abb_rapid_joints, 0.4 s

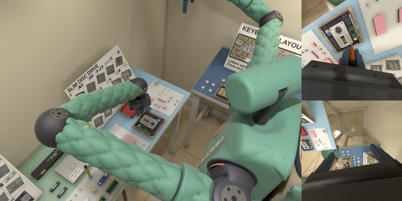R joints -27 88 54 104 95 -117 14, 543 -718 1226, 0 0 -100, 0 -100 0, 110. L joints 106 10 -117 115 -85 61 54, 563 -145 901, 0 0 -100, 71 71 0, 15. Torso joints 664. Camera 174 535 1978, 27 -57 -78, -90 -44 0
T_ROB_R: MoveAbsJ [-26.8,87.9,54.1,104.4,94.9,-116.6,14.1], vmax, fine, tool0;
T_ROB_R: g_MoveTo 110.0;
T_ROB_L: MoveAbsJ [106.4,9.7,-117.3,114.6,-84.5,61.1,54.5], vmax, fine, tool0;
T_ROB_L: g_MoveTo 15.4;
Set_torso [664.2];

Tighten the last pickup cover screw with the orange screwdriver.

T_ROB_R: MoveAbsJ [-26.7,88.0,54.1,104.3,95.0,-116.8,14.1], vmax, fine, tool0;
T_ROB_L: MoveAbsJ [105.2,10.4,-116.0,114.7,-85.6,62.9,10.0], vmax, fine, tool0;
T_ROB_L: g_MoveTo 8.9;
Set_torso [661.7];
